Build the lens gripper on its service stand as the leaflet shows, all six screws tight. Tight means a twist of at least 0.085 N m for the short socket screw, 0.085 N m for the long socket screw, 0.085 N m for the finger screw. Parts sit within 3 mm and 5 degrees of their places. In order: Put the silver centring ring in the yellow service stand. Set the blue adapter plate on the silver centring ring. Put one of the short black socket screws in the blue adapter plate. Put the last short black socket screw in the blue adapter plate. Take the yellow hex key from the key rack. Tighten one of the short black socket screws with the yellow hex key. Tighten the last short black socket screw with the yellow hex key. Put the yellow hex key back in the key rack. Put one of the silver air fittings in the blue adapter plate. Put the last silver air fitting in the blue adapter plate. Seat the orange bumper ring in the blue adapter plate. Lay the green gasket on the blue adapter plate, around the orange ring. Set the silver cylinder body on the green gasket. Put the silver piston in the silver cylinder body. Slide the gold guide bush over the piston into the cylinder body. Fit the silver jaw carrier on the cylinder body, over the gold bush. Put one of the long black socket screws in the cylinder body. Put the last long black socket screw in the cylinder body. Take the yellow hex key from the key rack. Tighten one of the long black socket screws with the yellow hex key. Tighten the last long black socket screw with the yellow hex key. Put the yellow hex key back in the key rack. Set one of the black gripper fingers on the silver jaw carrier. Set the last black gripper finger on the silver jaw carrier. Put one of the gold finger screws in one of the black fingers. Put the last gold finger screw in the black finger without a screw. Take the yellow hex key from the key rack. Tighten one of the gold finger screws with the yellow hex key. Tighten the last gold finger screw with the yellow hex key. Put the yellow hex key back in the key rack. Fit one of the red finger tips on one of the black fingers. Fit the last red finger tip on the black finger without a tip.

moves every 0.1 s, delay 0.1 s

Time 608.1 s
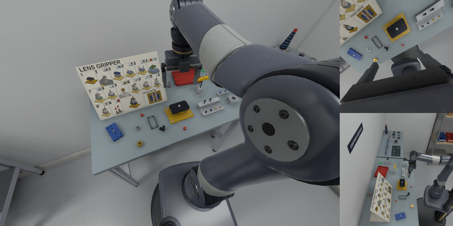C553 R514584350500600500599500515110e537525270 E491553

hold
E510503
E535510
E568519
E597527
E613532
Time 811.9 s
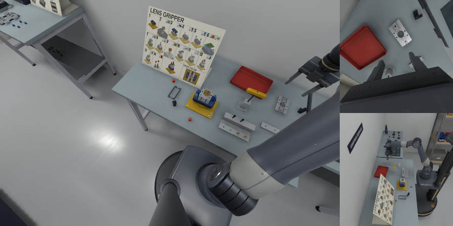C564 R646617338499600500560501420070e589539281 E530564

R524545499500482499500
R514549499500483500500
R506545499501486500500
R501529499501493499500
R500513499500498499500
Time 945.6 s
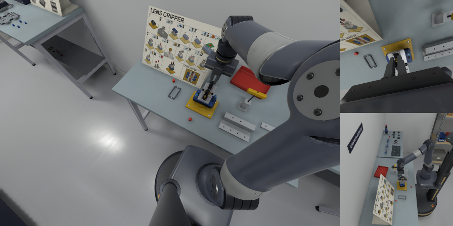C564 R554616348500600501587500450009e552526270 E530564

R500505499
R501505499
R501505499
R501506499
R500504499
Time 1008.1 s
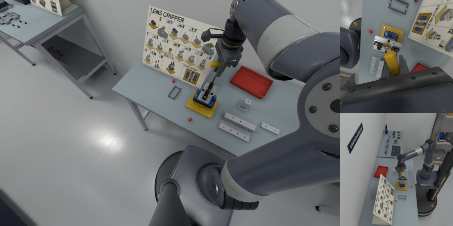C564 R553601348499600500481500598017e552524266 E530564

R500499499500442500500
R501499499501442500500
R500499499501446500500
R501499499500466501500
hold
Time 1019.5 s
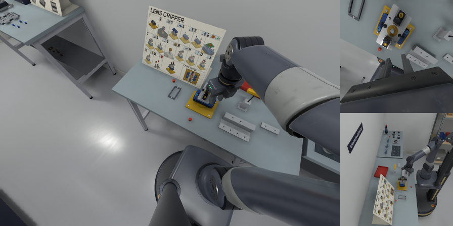C564 R549615321501600500596499528030e552522245 E530564

R458532488500521502500
R468543491500521501500
R480549494500519501500
R490549497500517501500
R496539498500513501500
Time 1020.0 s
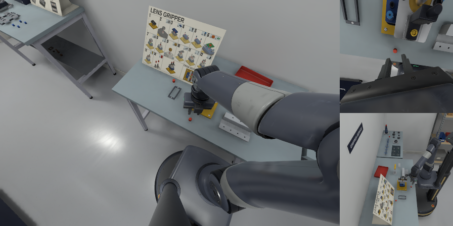C564 R531635316500600500600500491030e550522253 E530564

R498522499
R500509499
hold
hold
hold
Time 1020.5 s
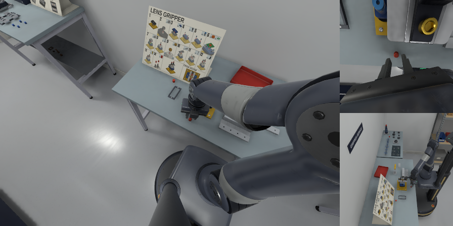C564 R530644316500600500598500482030e547524262 E530564

R501509501
R501519501
R501519500
R500513500
R500507499
hold
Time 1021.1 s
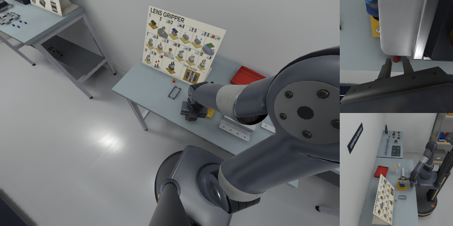C564 R530651317500600500598500482030e545526268 E530564

R501500499
hold
R501499500500500500470
hold
hold
hold
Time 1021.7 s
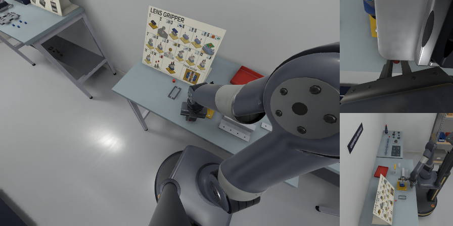C564 R530652317500600500598500483020e545526269 E530564

R500500499
hold
R501498499
R501490499
R501480500
R501466501
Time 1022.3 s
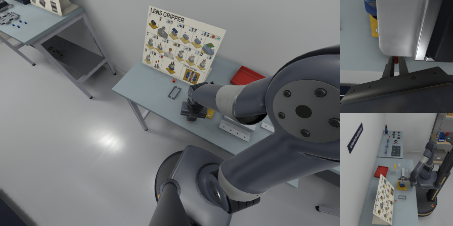C564 R530650316500600500598500483015e545525267 E530564

R503456503
R506450505
R508450508
R512452513
R515455517
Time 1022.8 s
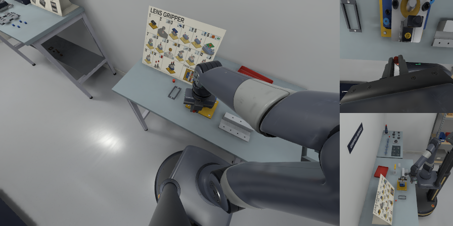C564 R532627319500600500598501483015e550522251 E530564

R519458522
R522463524
R523472525
R521484523
R513497515
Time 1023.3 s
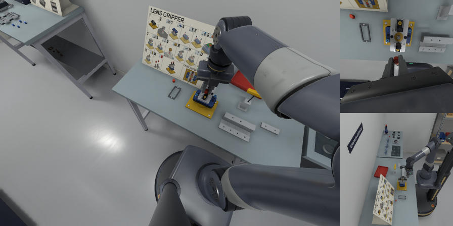C564 R542606330499600500598501483015e551522251 E530564

R505506505
R501507500
R500505499501501500500
hold
hold
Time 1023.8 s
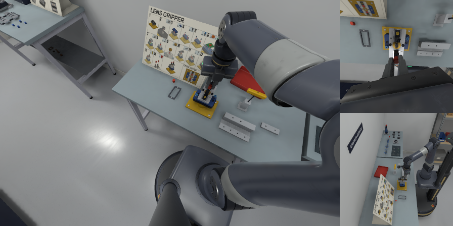C564 R545607334500600500598500482015e551522254 E530564

hold
R501501499
R501503500
R501505500
R501506500
R500505499501500499500
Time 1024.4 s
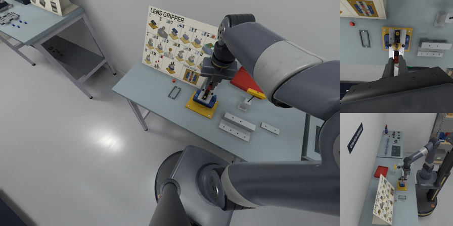C564 R545609334500600500598500482015e551522255 E530564

R501503499
hold
hold
R501504499
R501507499
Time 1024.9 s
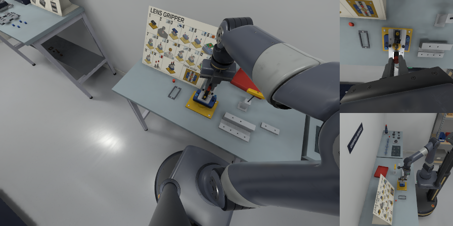C564 R545610334501600501598500482015e551522255 E530564

R501509499
R501510499
hold
hold
R500502499
R500498499
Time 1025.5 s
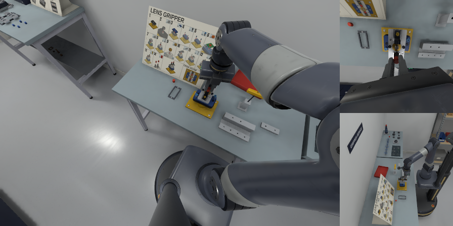C564 R545612334501600502598500482015e551523256 E530564

hold
hold
R501498499500500500515
hold
hold
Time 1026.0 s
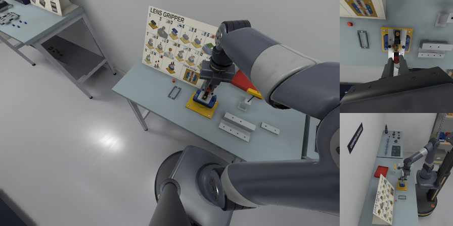C564 R546611334501600501598499482022e551523255 E530564

hold
R500498500
R500490500
R499482501
R491481511
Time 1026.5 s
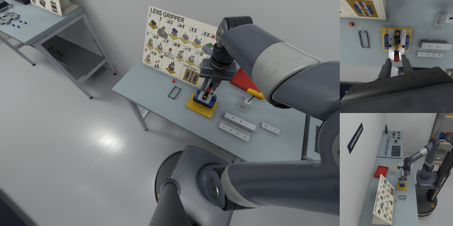C564 R545608334501600501598499482030e551522255 E530564

R482486523
R475502532
R473516535
R473524534500499501500
R474526533
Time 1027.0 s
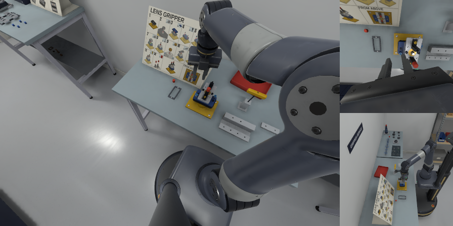C564 R534608349501600500598499482030e548525267 E530564

R474527533
R474526533
R474527533
R474528533
R476530531
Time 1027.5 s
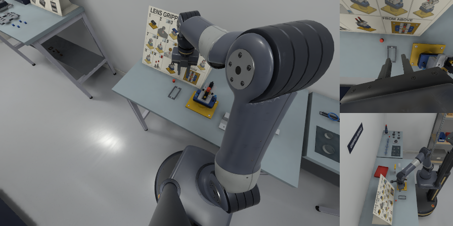C564 R519623368501600500598499483030e540535289 E530564

R479533528
R483536521
R489535513
R495524506
R499512502
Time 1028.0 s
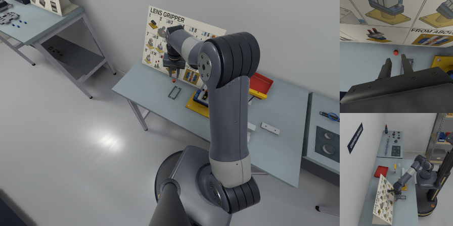C564 R510641379501600500598499483030e533548305 E530564

R500504500
R501501499
hold
hold
R501508499
R502517499
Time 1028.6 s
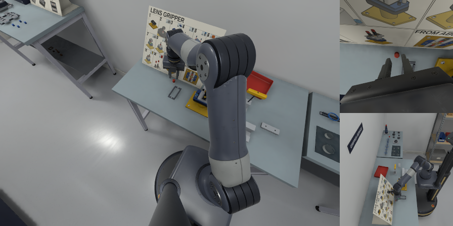C564 R510644380500600501598500483030e532550306 E530564

R502519499
R502514499
R501507499
hold
hold
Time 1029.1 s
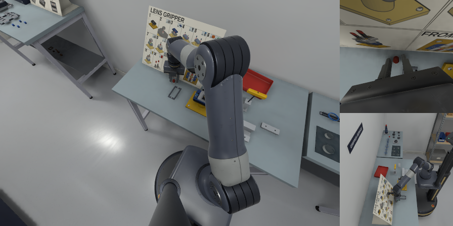C564 R510651380500600501598500483030e532553309 E530564

R500499499500500500470
hold
hold
hold
hold
